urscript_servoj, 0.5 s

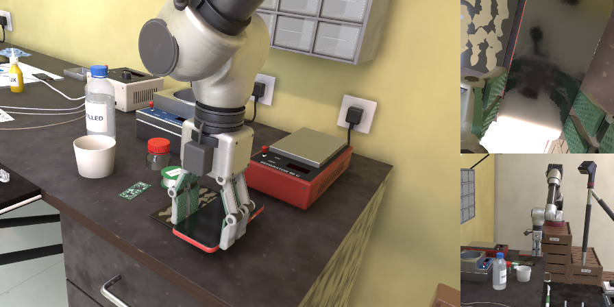R joints -87 47 91 0 42 86, 359 536 49, -1 0 -100, 2 -100 0, 73. Camera -6 292 355, 78 47 -41, 56 -82 11
servoj([-1.5206, 0.8232, 1.5826, 0.0083, 0.7384, 1.4995])
rq_move(89)

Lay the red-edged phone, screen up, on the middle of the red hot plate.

servoj([-1.5074, 0.7962, 1.5739, 0.0052, 0.7771, 1.4893])
rq_move(125)
